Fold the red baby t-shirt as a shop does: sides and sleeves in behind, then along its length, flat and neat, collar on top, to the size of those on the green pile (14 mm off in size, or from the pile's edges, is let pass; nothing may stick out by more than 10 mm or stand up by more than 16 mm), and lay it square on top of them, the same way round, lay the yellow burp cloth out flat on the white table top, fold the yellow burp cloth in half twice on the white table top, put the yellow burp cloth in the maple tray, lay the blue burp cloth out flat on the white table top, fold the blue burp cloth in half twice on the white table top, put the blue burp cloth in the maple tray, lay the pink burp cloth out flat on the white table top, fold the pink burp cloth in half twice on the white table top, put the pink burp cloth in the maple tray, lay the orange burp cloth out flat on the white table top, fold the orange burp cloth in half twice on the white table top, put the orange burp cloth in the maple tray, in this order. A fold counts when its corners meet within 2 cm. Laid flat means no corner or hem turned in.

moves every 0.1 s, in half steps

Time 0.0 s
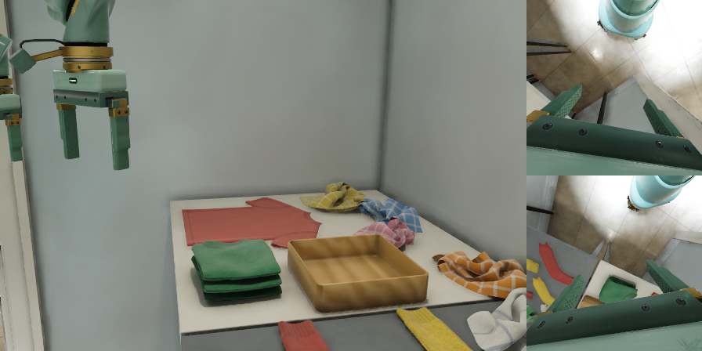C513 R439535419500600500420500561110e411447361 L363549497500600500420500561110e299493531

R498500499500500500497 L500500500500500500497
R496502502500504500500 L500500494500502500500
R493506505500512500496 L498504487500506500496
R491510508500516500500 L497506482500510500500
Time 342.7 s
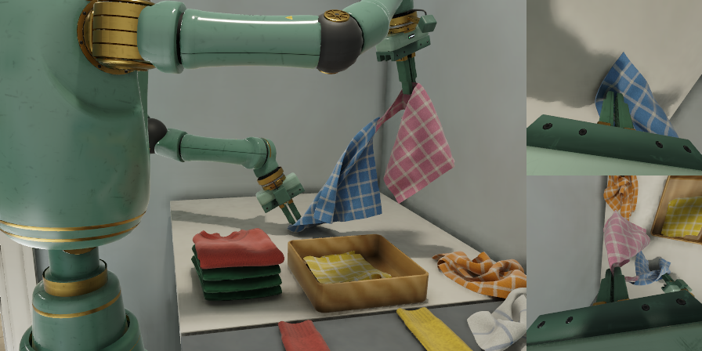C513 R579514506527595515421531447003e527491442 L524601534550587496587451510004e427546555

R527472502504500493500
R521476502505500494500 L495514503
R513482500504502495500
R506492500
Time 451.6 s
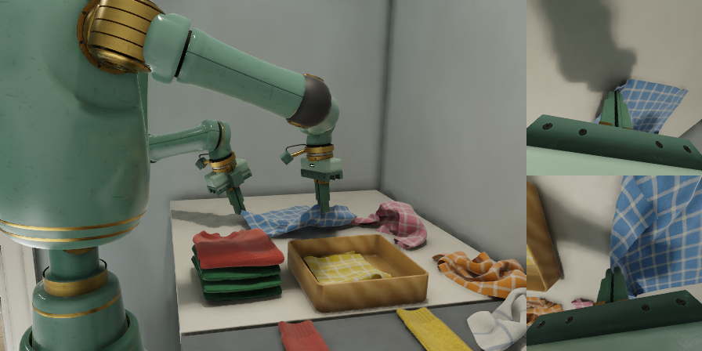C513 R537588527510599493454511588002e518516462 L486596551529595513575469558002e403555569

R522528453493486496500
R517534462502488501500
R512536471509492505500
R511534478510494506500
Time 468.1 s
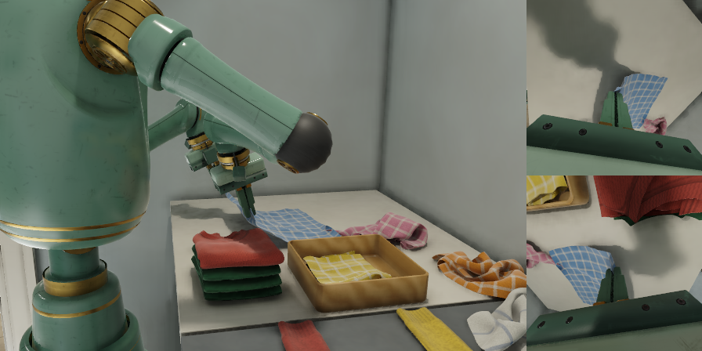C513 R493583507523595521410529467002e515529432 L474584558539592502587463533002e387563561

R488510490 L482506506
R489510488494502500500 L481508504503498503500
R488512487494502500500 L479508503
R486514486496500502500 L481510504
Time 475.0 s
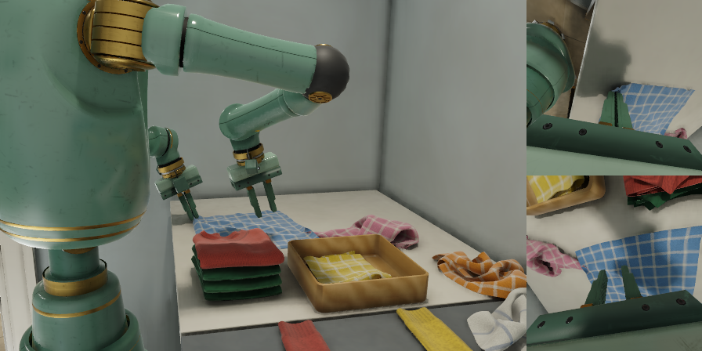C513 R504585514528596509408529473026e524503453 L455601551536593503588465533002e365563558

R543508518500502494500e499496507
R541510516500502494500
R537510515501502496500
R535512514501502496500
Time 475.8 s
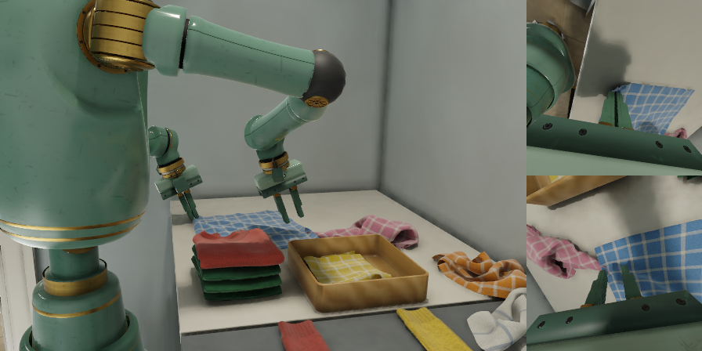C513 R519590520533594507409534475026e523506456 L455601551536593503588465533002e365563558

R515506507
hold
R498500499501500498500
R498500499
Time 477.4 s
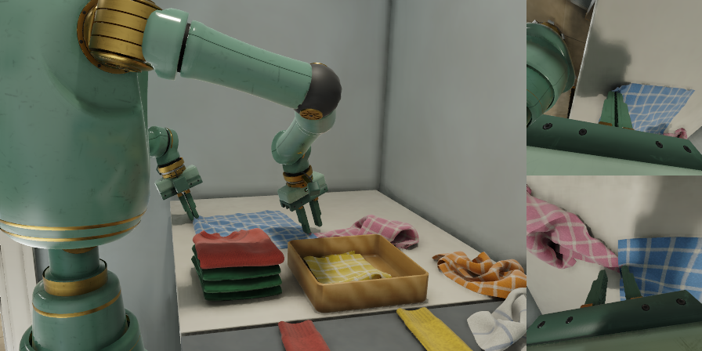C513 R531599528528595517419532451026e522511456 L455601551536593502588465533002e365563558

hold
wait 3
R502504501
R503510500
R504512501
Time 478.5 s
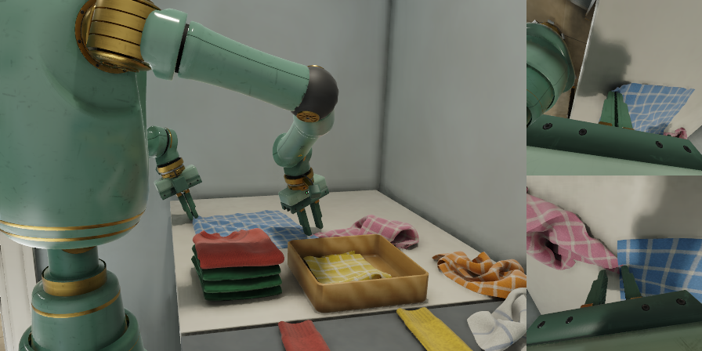C513 R532601529528595517419533452026e521512457 L455601551536593503588465533002e365563558

R504524501
R504526501
R506528500
hold
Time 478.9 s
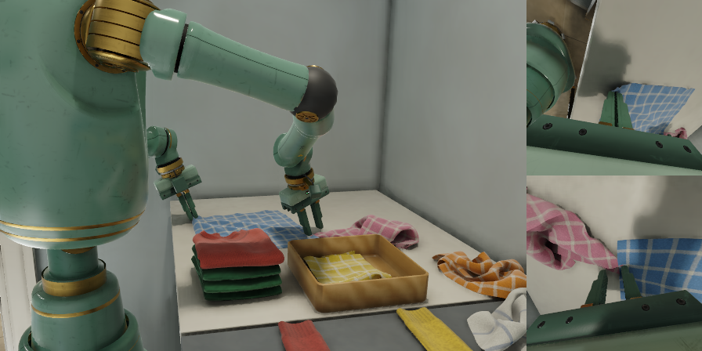C513 R532601529527595517419532451026e521512457 L454601551536593503588465533002e365563558

hold
hold
R506530500
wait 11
R506528500
hold
R504526501
R503524505
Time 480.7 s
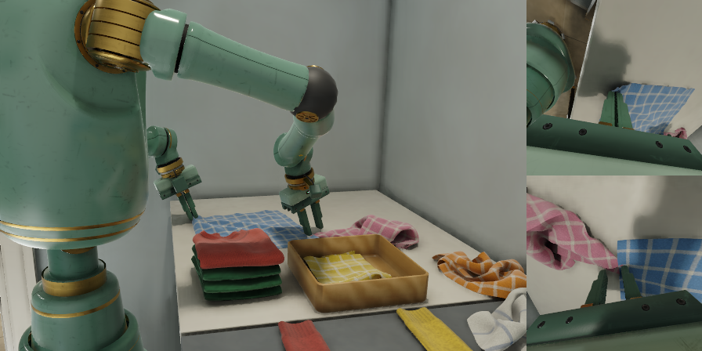C513 R532601529527595517419532451026e521512457 L454601551536593503588465533002e365563558

R503524503
R504524493
R504524493
R504524501
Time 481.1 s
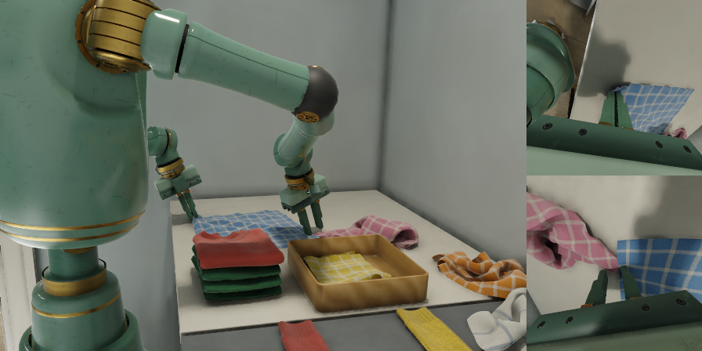C513 R532601529527595517419532452026e521512457 L455601551536593503588465533002e365563559

hold
R507526495
R509524492
R514524493
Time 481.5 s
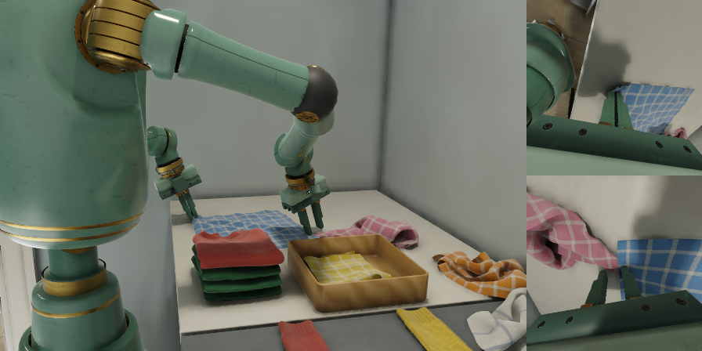C513 R533601529527595518419532452026e521513457 L454601551536593503588465533002e365563558

R521524494
R522524492
R522522492
R522522492
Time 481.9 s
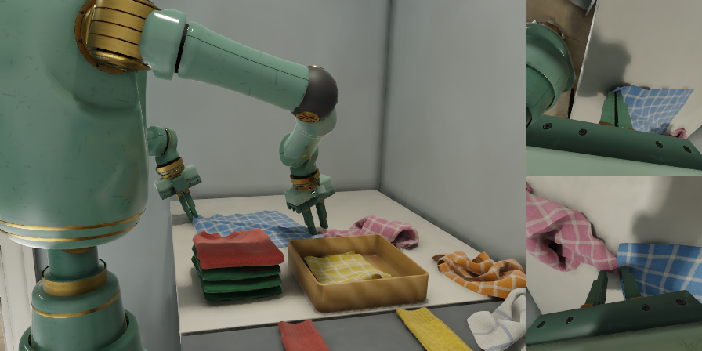C513 R535601529527595518419532452026e521512457 L455601551536593503588465533002e365563558

R522522492
R522522492
R523522491
R523522491
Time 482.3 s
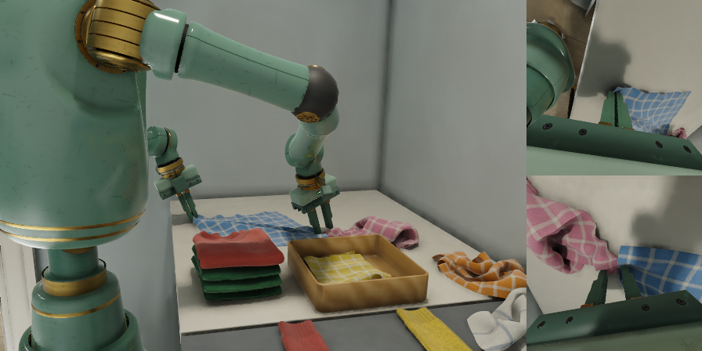C513 R539601529527595518418532452026e521512457 L455601551536593503587465533002e365563558

R523522491
R523522491
R523522491
R523522491
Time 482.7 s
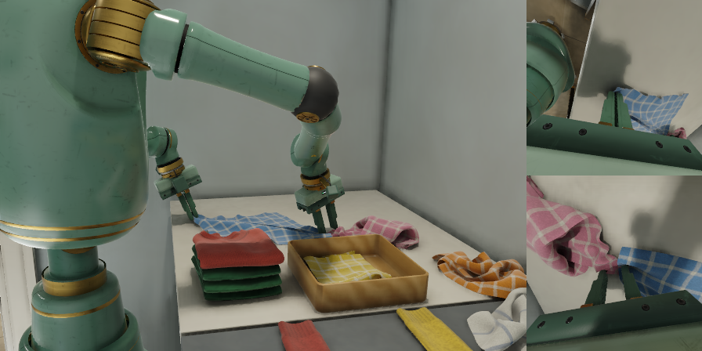C513 R541601528526595518418532452026e521512456 L455601551537593502587465534002e365563558

R525522489
R526522491
R523522491
hold
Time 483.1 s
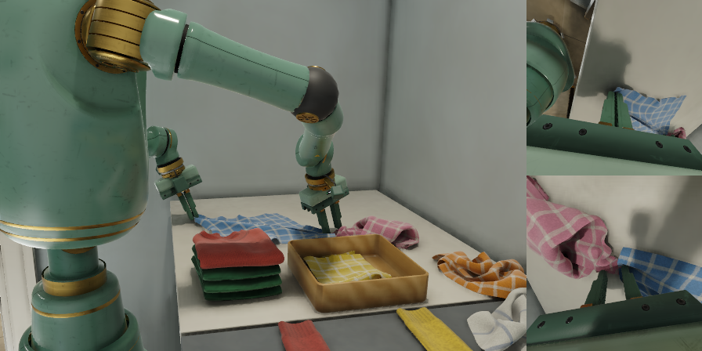C513 R544601528526595518418532452027e521513456 L455601551537593502587465534002e365563558

hold
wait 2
R516522490
R520522488
R523522488
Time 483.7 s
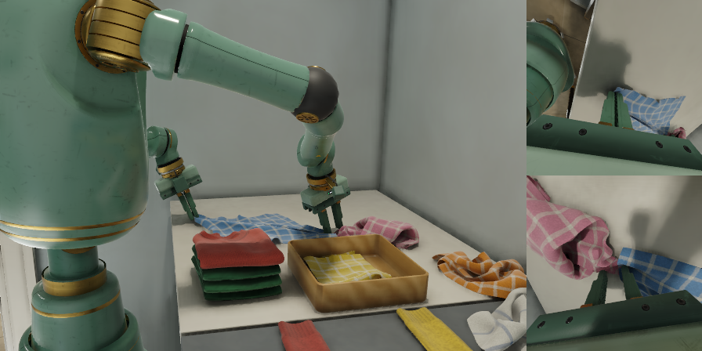C513 R545601528526595518418532452027e521513456 L455601551537593502587465534002e365563558

R524522487
R527522486497500495500
R527522486
R526522485
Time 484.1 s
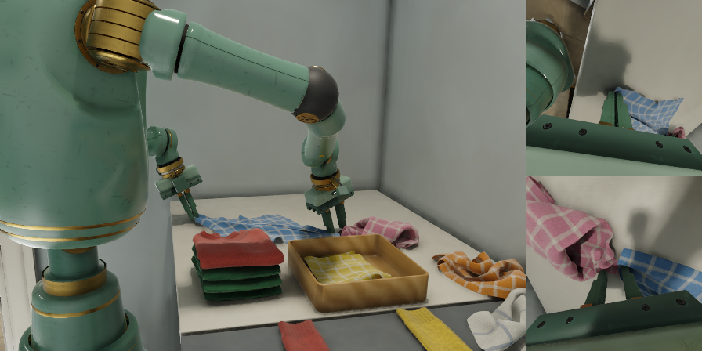C513 R547601527525595518418531451027e521513456 L455601551537593502587464534002e365563558

R527522484
R529522485
R529522485
R531520485
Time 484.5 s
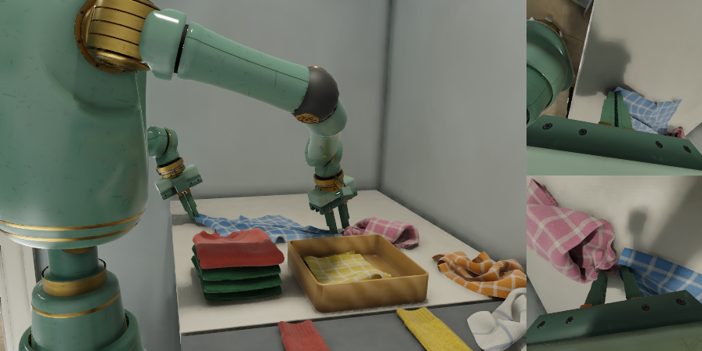C513 R548601527525595519418531452027e521513456 L455600551538593502587464534002e365563558

R533520483
R533520483
R533520483
R533520483
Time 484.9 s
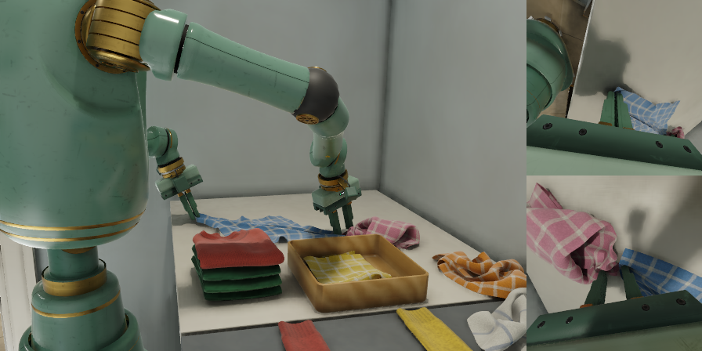C513 R550601526524595519418530452027e521513455 L456600551538592502587464534002e365563558

R534520482
R535520483
R537520481
R534520482
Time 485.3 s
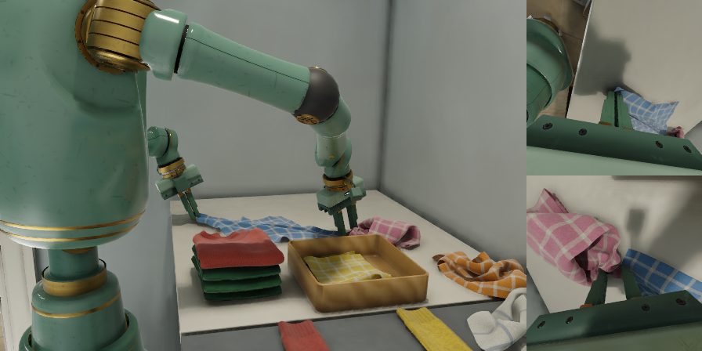C513 R553601525524595519418530452027e521513455 L456600550538592502587463534002e365563558

R533520483 L490504505
R530520483
R526520485
hold
hold
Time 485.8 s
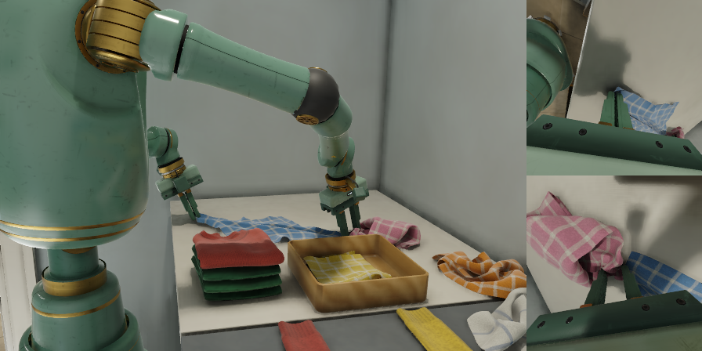C513 R554600525524595519418530452027e521513455 L456600550538592502587463534002e365563558

R520520486
R510516488
R499514492
R487514497
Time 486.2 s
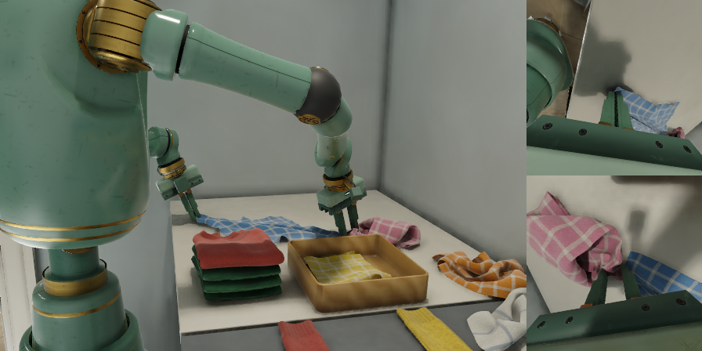C513 R553600525525595518418531452026e521513454 L456601551538593502587464534002e365563558

R477516502
R473516504
R472516505
R502500501500500500500 L502500501500500500500
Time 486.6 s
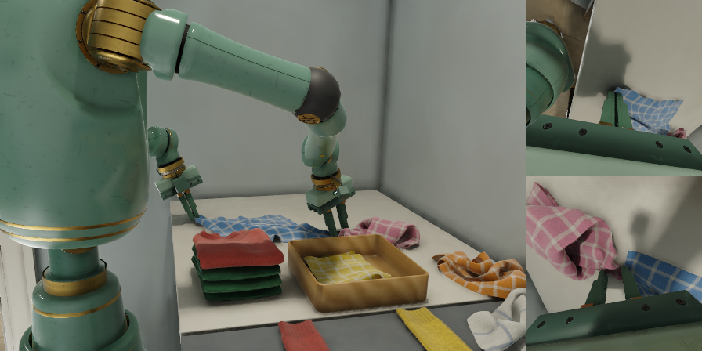C513 R547600527527595518419532452026e521513455 L455601551537593502587465534002e365563558

hold
L500500500
R498502499
hold
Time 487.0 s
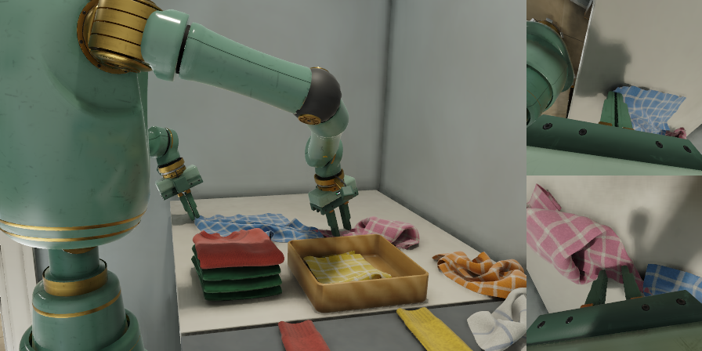C513 R549600526527595518418532452026e521513455 L455601551537593502587464534002e365563558

hold
hold
R498496499
R488482498
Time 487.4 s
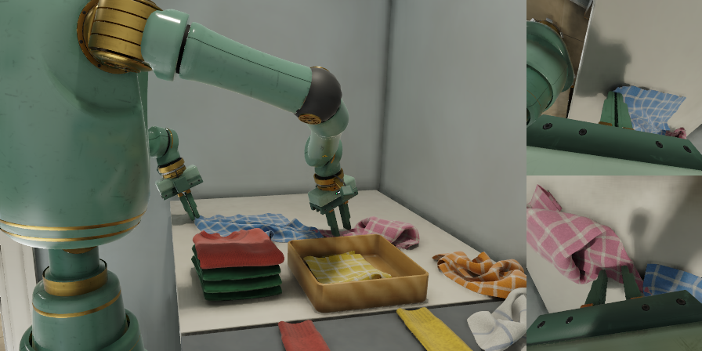C513 R548600526527595518418532452026e521513454 L456601551537593502587464534002e365563558

R480466496500502500500
R470460493499508502500
R461458491496514502500
R458466491496516502500
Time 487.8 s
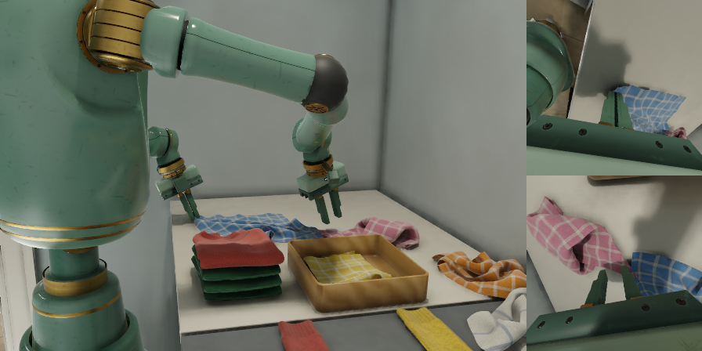C513 R542592525527595515416531456026e523508452 L456601551537593502587464534002e365563558

R461474493496514502500
R475486495
R491496498499502502500
hold
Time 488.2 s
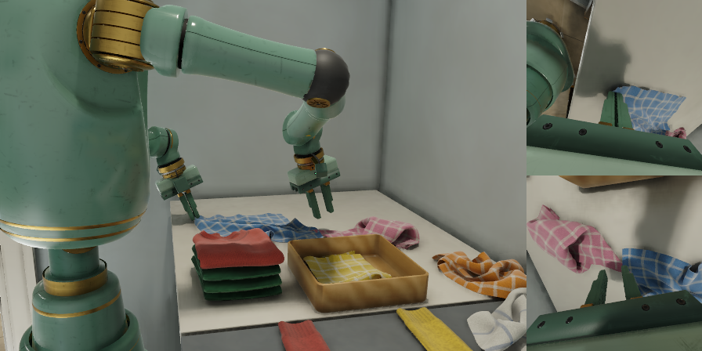C513 R537588524527595512413530461026e524505451 L456601551537593502587464534002e365563558

hold
R499500502
hold
R487496497
R466490487499496504500
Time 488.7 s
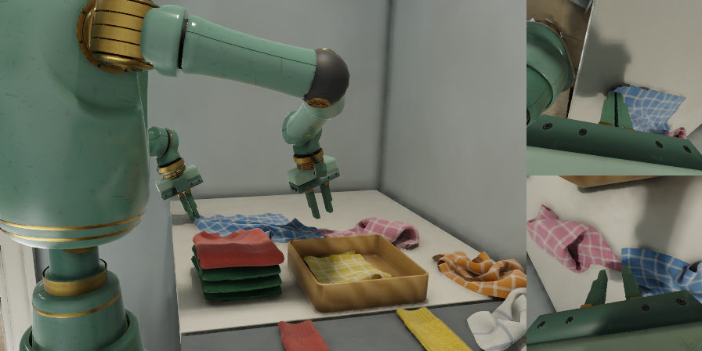C513 R537588524527596512413530461026e524505451 L456601551537593502587464534002e365563558

R446488480498492509504
R434490476497492510500
R425492474497490513500e504488485
R421494473496488515500
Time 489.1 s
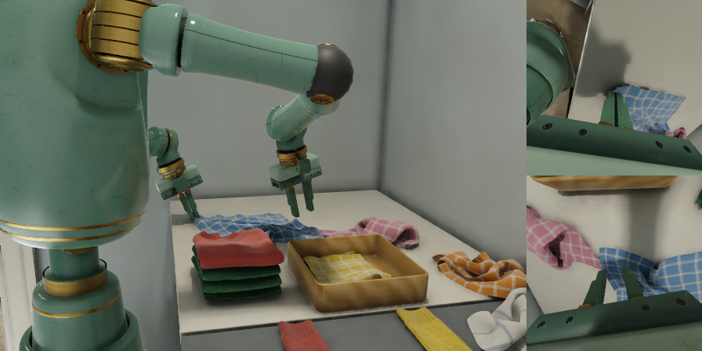C513 R522586519519597512414522455030e525503447 L456601551537593502587464534002e365563558

R417496471496488515506
R414498475496488515500
R416506476494490513500
R420518477492492512500
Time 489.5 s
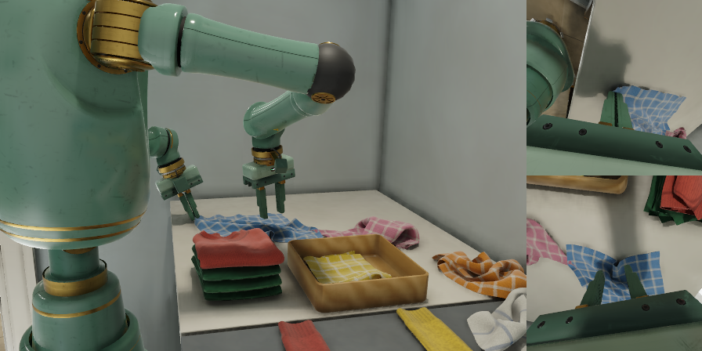C513 R504586513508599510416512447036e525503446 L456601551537593502587464534002e365563558

R423528479494492510500
R429538482495494509500
R439544482494494508500
R449542486495494506500
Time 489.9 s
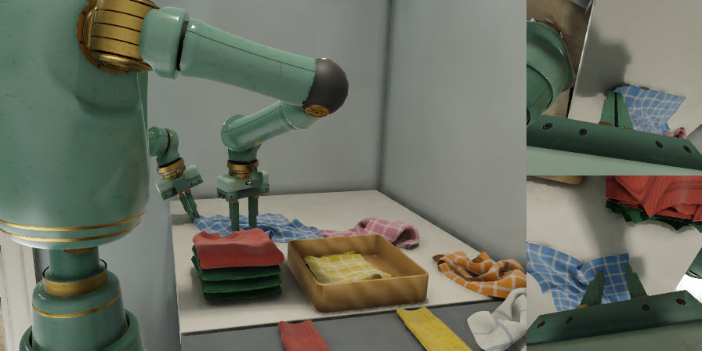C513 R490593509502600506418505443036e523510450 L456601551537593502587464534002e365563558

R467528490498498506500
R484512494
hold
R500500500
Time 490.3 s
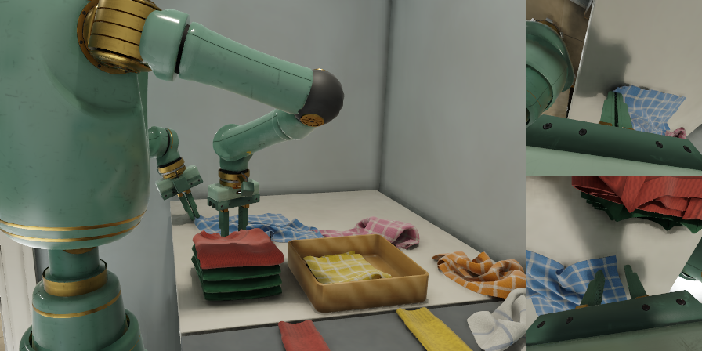C513 R484598508498600504419501441036e522513451 L456601551537593502587464534002e365563558

hold
R500502500
R501508498
R503514500500498500500
R503518500
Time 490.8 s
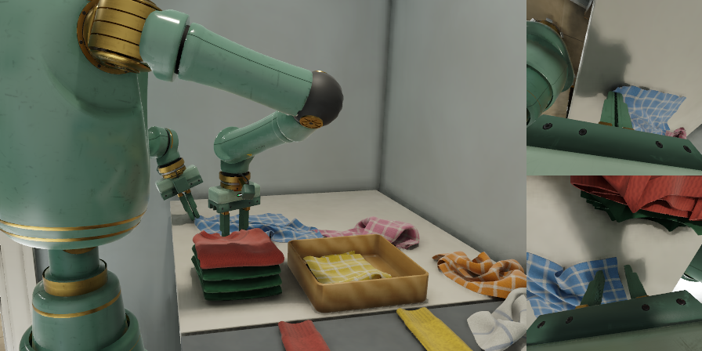C513 R484600508498600504419501441036e522514451 L456601551537593502587464534002e365563558

R503518500
R503516497
R501512498501500498500
R500506500
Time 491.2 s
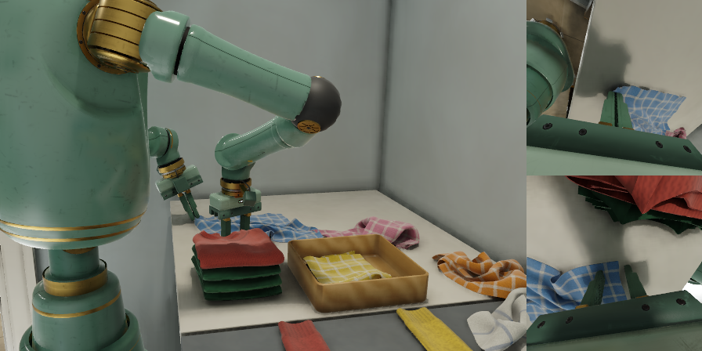C513 R485603507499600504419502441036e521516451 L456601551537593502587464534002e365563558

hold
hold
R501504498
hold
R500502500
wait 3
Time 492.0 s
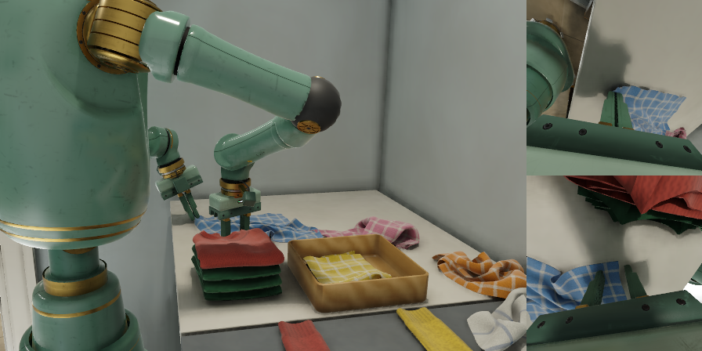C513 R485603507499600505419502441036e521516451 L456601551537593502587464534002e365563558

R502504501499500502495
R504504501
R504502501500500500496
hold
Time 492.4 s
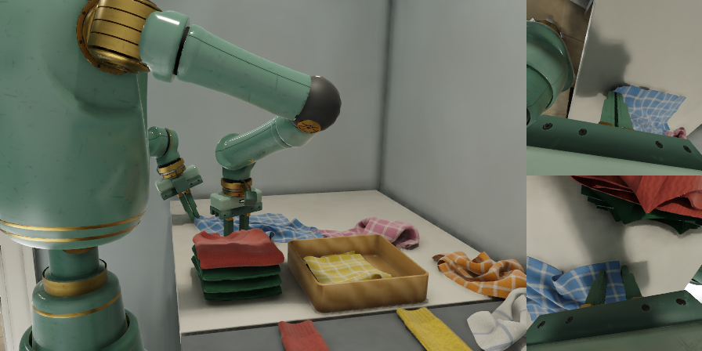C513 R485603508499600504419502441027e521516451 L455601551537593502587464534002e365563558

R503502503500500500495
R505502504
R505504504500500500496
R505502504
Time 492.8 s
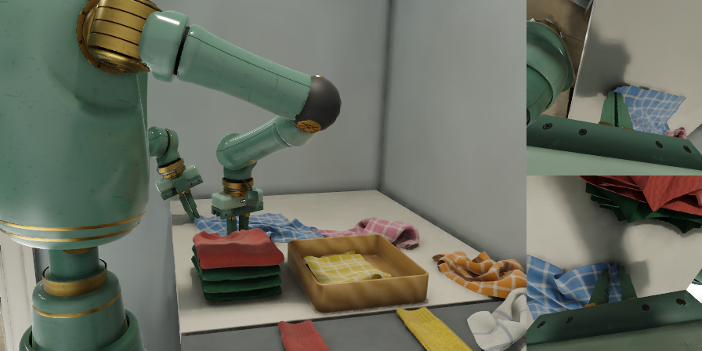C513 R486603508499600504419502441018e521516451 L456601551537593502587464534002e365563558

R506502502500500500496
R505502504
R505502504500500500496
hold
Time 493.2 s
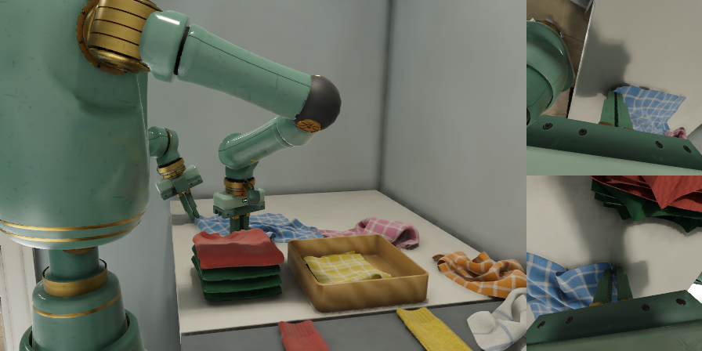C513 R487603509499600504419502441010e521516451 L456601551537593502587464534002e365563558

R503504503500500500497
R506504502
R504502501500500500495
hold
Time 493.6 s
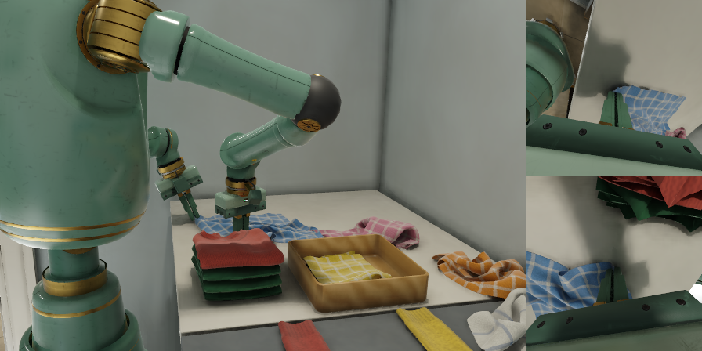C513 R488603510499600504420502441002e521516452 L455601551537593502587464534002e365563558

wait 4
R500504500
hold
hold
R500488494501504498500 L510486501500502500500
R499472489504510495500 L520474501500504500500
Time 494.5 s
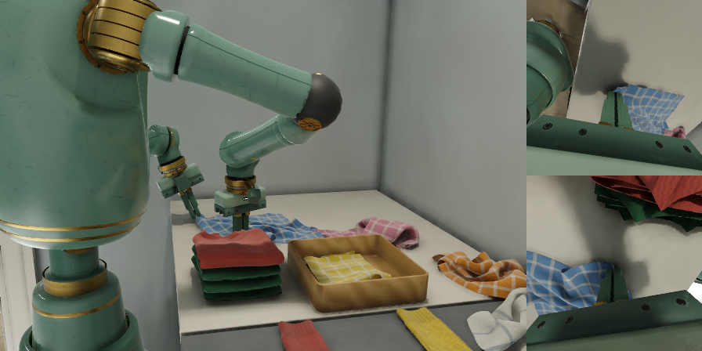C513 R488601509501600505418503443002e521515451 L457599551537593502587464533002e366563559

R497464485507512495500 L523466501500506500500
R494462482505514494500 L523464501501506498500
R491462482506516492500 L523464501501506498500
R489468483508518491500 L521468502501508498500
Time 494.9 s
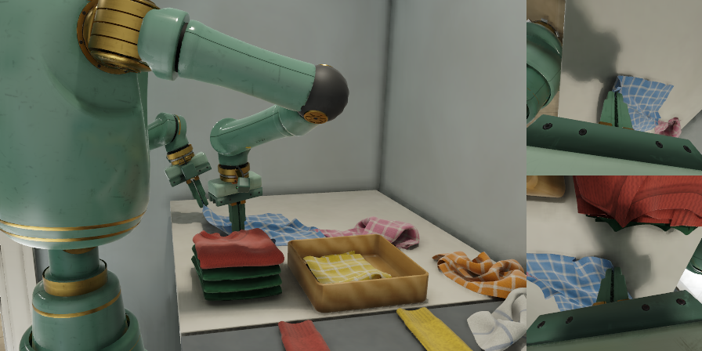C513 R487594506506599509413510451002e523511446 L462592551538593501588464529002e373564559

R484474481508518491500 L517476501503508500500
R481478482508518491500 L512484502503508500500
R477486483508520491500 L506494500500506500500
R475492484508520491500 L498500499
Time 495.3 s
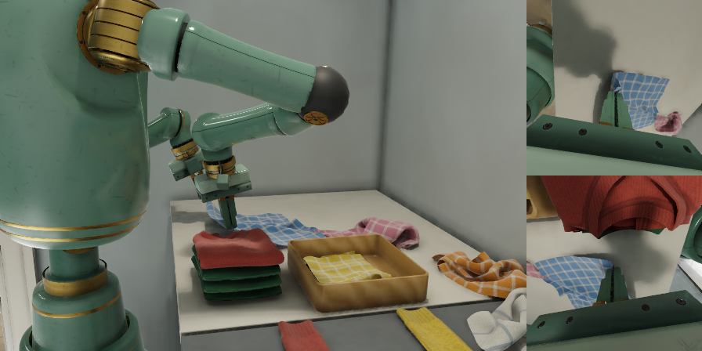C513 R482589501515598515408519467002e523512445 L464589552538593500590463524002e377564560

R473496485506518492500 L490508497499502502500
R473502488505514494500 L484516494
R472516490501508498500 L480522496
R469528490 L475526495500500503500
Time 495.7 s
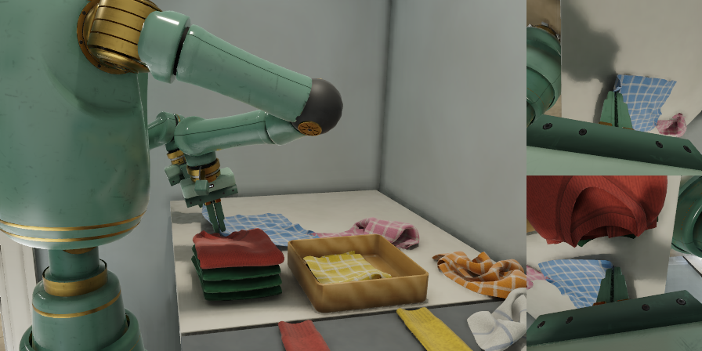C513 R476591499520597516406523476002e521517448 L461593551537593499590464523002e373563561

R467536490499500504500 L472530492
R465538489499500504500 L470532493
R469540490499500504500 L470532493
R475536492 L474530494499500502500
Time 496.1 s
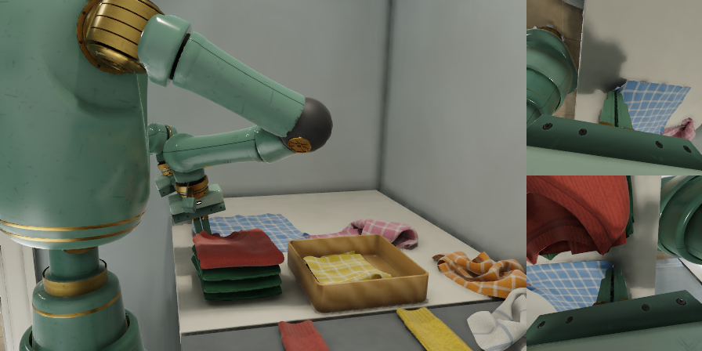C513 R470599497517597515405520475002e517524449 L455599549536593499591465523002e365563561

R485520496 L485516496
L496504499
hold
L500500500
R498500499500500500515 L498500499500500500514
